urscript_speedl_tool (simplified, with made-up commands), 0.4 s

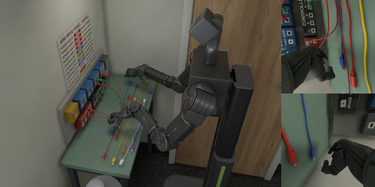R -79 1066 1638, -1 68 73, -100 0 -1, 13, tips 14 22 90, 14 57 92, 5 37 62, -8 34 55, -18 32 50. L -177 1073 1101, -52 68 -52, 71 0 -71, 13, tips 15 -22 90, 15 -58 91, 6 -37 62, -8 -34 56, -18 -33 50. Base. Camera 1975, 0 60 80, 100 0 0

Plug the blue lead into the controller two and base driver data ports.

right: speedl(in_tool([0.005, 0.002, 0.009, 0.00, 0.00, 0.00]), a=5)
right: rq_move(214)
right: set_thumb([0.000, 0.000, 0.000])
right: set_index([0.000, 0.000, 0.000])
right: set_middle([0.000, 0.000, 0.000])
right: set_ring([0.000, 0.000, 0.000])
right: set_little([0.000, 0.000, 0.000])
left: speedl(in_tool([0.002, 0.002, 0.002, -0.02, 0.00, -0.02]), a=5)
left: rq_move(215)
left: set_thumb([0.000, 0.000, 0.000])
left: set_index([0.000, 0.000, 0.000])
left: set_middle([0.000, 0.000, 0.000])
left: set_ring([0.000, 0.000, 0.000])
left: set_little([0.000, 0.000, 0.000])
set_base([0.000, 0.000, 0.000])
